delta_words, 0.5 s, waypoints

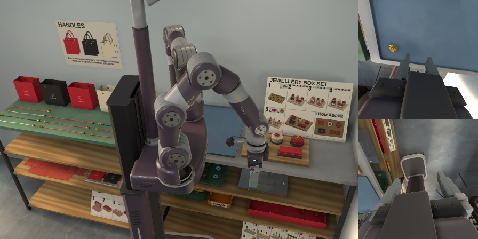R 219 871 893, 0 100 0, -15 0 -99, 94. L -47 1028 1412, 2 100 0, 95 -2 -30, 42. Base. Camera 1122, -3 57 82, 100 6 0

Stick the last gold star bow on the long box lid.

R left 1 tipaway 0 L left 51 down 35 away 8 tipleft 1 B500500500
